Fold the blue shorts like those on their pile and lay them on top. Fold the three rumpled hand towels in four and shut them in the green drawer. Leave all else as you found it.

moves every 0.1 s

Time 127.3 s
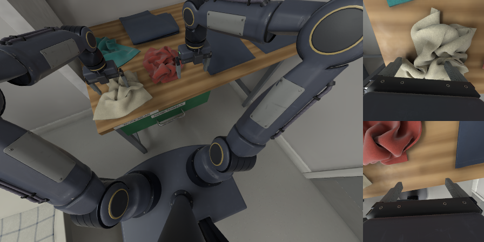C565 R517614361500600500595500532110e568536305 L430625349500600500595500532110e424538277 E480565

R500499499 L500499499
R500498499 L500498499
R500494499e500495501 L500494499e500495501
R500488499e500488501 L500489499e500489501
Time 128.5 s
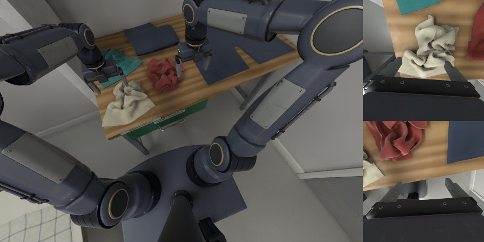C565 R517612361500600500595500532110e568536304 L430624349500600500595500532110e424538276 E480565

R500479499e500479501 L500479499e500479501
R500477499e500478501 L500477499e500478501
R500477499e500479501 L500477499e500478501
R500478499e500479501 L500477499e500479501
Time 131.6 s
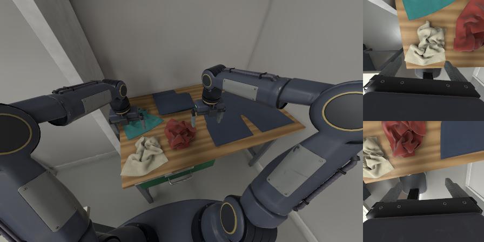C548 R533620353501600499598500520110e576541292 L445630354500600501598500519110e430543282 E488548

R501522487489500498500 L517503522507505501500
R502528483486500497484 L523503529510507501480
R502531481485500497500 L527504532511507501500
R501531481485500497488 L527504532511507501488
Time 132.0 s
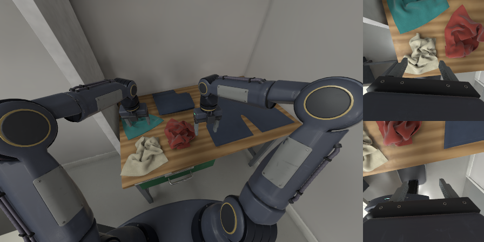C548 R533631347504598481598500520080e575545300 L454632366499599513599499511080e434545287 E488548

R501531480484500496500 L527505532511507501500
R501531480485500496488 L526504532511507500488
R501531481485500497500 L526504533511508500500
R501529482485500497494 L525503531511507501494
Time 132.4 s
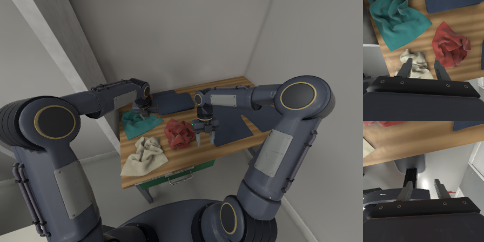C548 R534644339508591460598500520056e573551312 L465634379501596528600499500056e440549294 E488548

R501524485487500497500 L521502526510506501500
R501517488491500498500e499516518 L515501518507504500500
R500508493 L507500508504502500500
R500502497499500500500 L503499502
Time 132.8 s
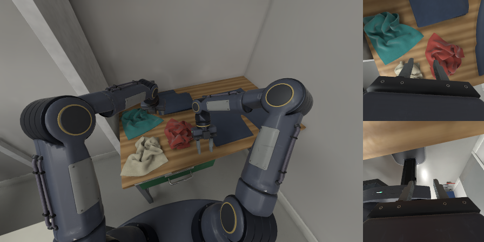C548 R534652334511584447598500520050e572558319 L472635388502593537600500494050e444551298 E488548

hold
R499499499 L499499499
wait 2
L499499498
R499499498 L498498498
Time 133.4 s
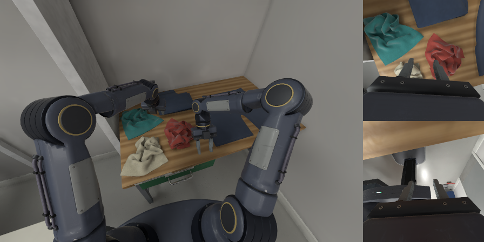C548 R534652335511584447598500520050e572558319 L472635388502593538600500494050e444551298 E488548

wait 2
R500499499
hold
R500497499 L500497499
R500490499e500492501 L500491499e499493501
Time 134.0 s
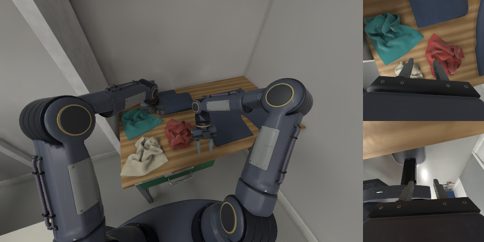C548 R534652334511584447598500520050e572557319 L472635388502593538600500494050e444551297 E488548

R499482499e500484501 L500482498e499484501
R499475499e500478500 L500475498e499478501
R500474498e500478499 L500473498e500479500
R500475499e500478500 L499475499e500480501
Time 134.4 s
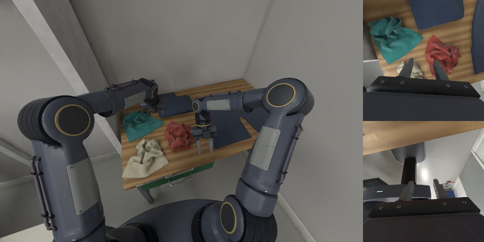C548 R534650334511584447598500520050e573557318 L472633387502593538600500494050e443551297 E488548

R500480499e499481502 L499480499e500481502
R499487499e499485505 L500487499e501483504
hold
hold
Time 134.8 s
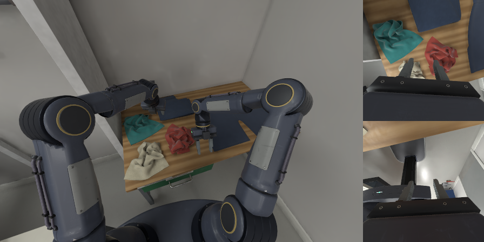C548 R534652334511584447598500520050e572558319 L472635388502593538600500494050e444551298 E488548

L499500499
R500498499
hold
B501499498
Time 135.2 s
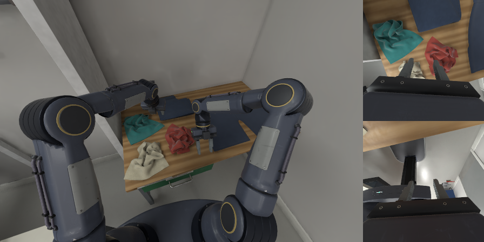C548 R534652334511584447598500520050e572558319 L472635388502593538600500494050e443551298 E488548

B507495492
B516488482
B526480471
B534474461
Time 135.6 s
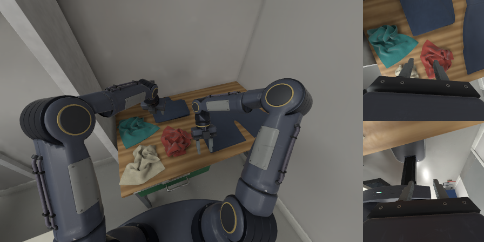C548 R534652335511584447598500520050e573558320 L472635388502593538600500494050e444551299 E488548

B541468452
B545463445
B549459441
B552458438
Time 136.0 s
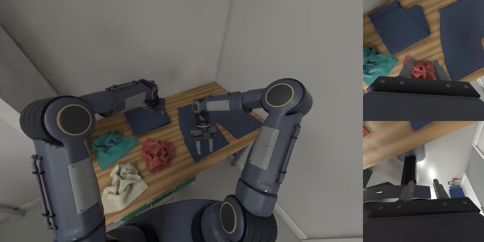C548 R534652335511584447598500520050e573558320 L472635388502593538600500494050e444551298 E488548

B552458438
B551458438
B549459441
B544465448
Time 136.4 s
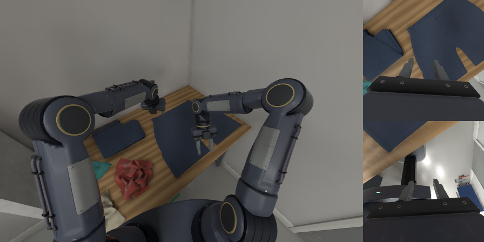C548 R534652334510584447598500520050e572558318 L472635387502593537600500494050e443551297 E488548

B538470455
B531476463
B522483475
B513490485
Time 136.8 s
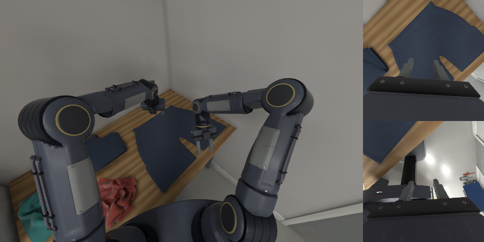C548 R533652334510584447598500520050e572557318 L472635387502593538600500494050e443551296 E488548

hold
hold
hold
hold
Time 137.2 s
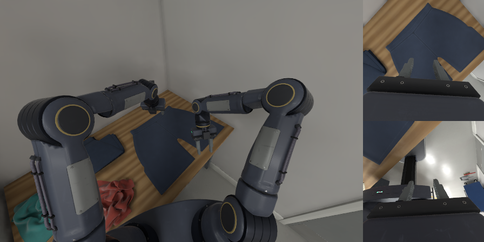C548 R534651334511584447598500520050e573557319 L472635387502593538600500494050e444551298 E488548

hold
hold
hold
R491501496502498501500 L493503500500497500500
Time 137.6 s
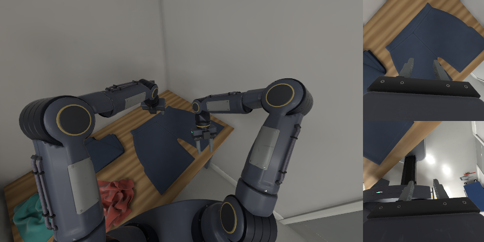C548 R534652334511584447598500520050e572558319 L472635388502593538600500494050e443551298 E488548

R481503493504496502500 L485509502500493500503
R470506489505493502500 L476515504499489500500
R462509487507491503503 L470519505499485499500
R460511486508490503500 L467521506500484499500
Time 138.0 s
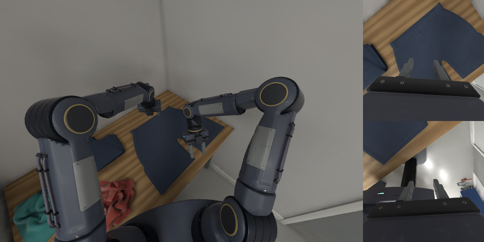C548 R522654331513588454596501529050e567557321 L463641390497593536600500509050e443553300 E488548

R462512486508490504500 L467522506500484500503
R462514485508490504495 L467525506499483500494
R464515485508490504494 L469527507499483500500
R465517485509489504500e475506508 L470527508499483500500
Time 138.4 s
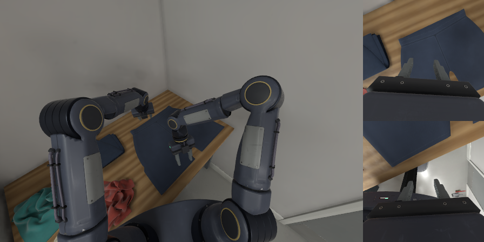C548 R507660325514593467590502543053e557558324 L450651393489594534595500532047e444559305 E488548

R467518486509489504500 L471527507500483500500
R471518486508490504500 L472528507500483500500
R473519485508490505500 L473528508500484500500
R475522484507491505500 L474531510499489500500
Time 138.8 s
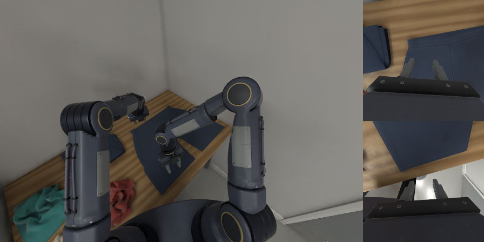C548 R496667321513597479584500555047e546560326 L440662396482594530586500552047e445567312 E488548

R476524483506492504500 L474533511500494500503
R478527483505492504500 L475535511
R479528483504492504500 L477535510
R481530484504493504500 L480535509500500500496
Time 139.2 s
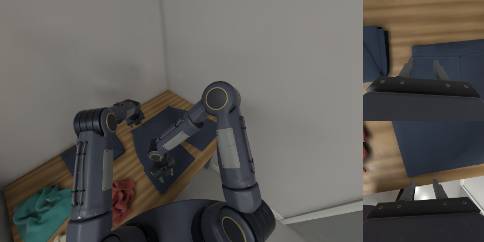C548 R485680313509599489575500566047e532564328 L428678402480594528581500559050e441580319 E488548

R484530486504494503500e467517502 L481535509
R488525489503495503500 L485530508
R492518493502496502500 L490521506501500500506
R497509495 L496510503
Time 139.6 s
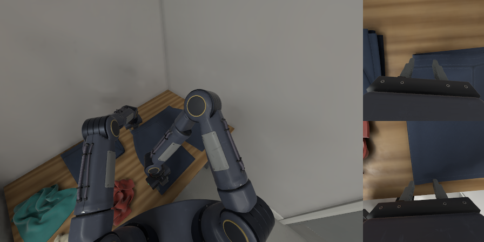C548 R480690309507600493571500571047e520570328 L422690405480594527581500559046e437593323 E488548

hold
R501500499
L501499499
hold
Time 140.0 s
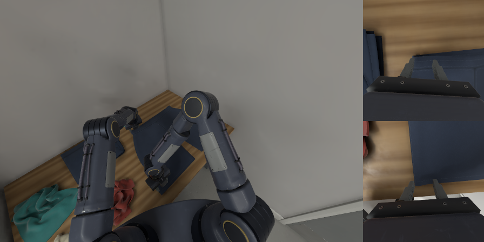C548 R479692308506600494570500572047e519570328 L421692406480594528581500559046e437594324 E488548

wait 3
R502499500 L502499499
hold
hold
L501499499
hold
hold
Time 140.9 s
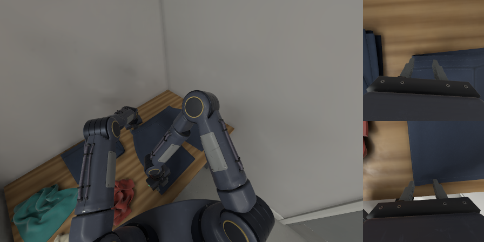C548 R479691309506600494570500572047e520570328 L422692406480594528581500559046e437594324 E488548

R500502499 L500501499
R500506498 L500505499
R501510498 L500509499
R501512498 L501510499
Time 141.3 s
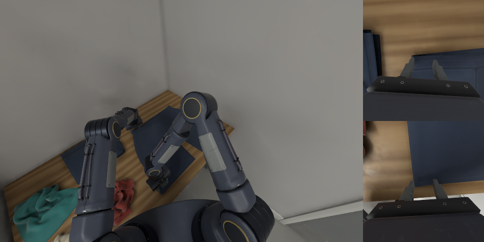C548 R479694308507600494570500572047e518572328 L422694406480594528581500559046e437595324 E488548

R501512498 L501511498
R501512498 L501511498
R501509498 L501509498
R501507498 L501506499
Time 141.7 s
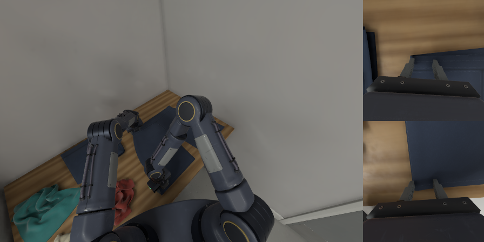C548 R480699308507600494570500572047e515575328 L422699406480594528581500559046e438598325 E488548

L501503498
R501501499500500501497
R501500499500500501509
R501500499500500500500
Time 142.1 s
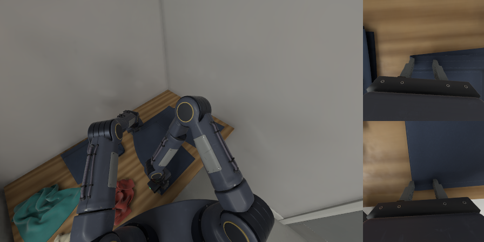C548 R479700308506600494570500572047e514575328 L422699406480594528581500559046e438599325 E488548

hold
hold
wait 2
R500501499500500500493 L501503499500500500493
R500502499500500500490 L501503499500500500490
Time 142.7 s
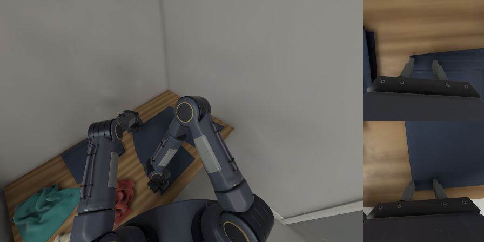C548 R479700308506600495570499572046e514575328 L422699406480594528581500559046e438599325 E488548

hold
hold
R501502499 L501503498
hold
hold
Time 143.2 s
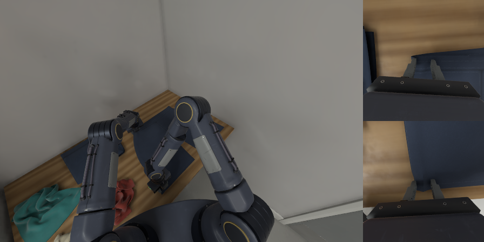C548 R479700308506600495570499572036e513575328 L422699406480594528581500559036e438599325 E488548

R501502499499500500493 L501503498499500500492
hold
hold
hold
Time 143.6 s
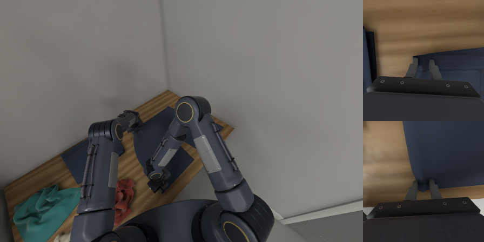C548 R480700308507600494570499572029e514575329 L422699406480594528581500559028e438599325 E488548

R500502499500500501495 L500503498500500500496
hold
R500502498500500500494 L500503498500500500494
hold
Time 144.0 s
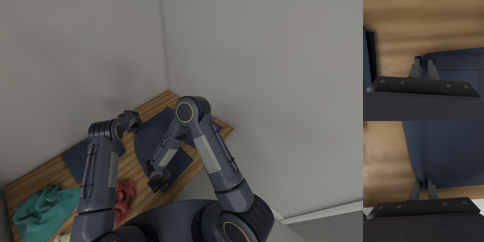C548 R479700308506600495570499572019e513575328 L422699406480594528581500559019e438599325 E488548

R501502499499500500500
R501502499
R501502499499500500495 L501503498499500500494
hold
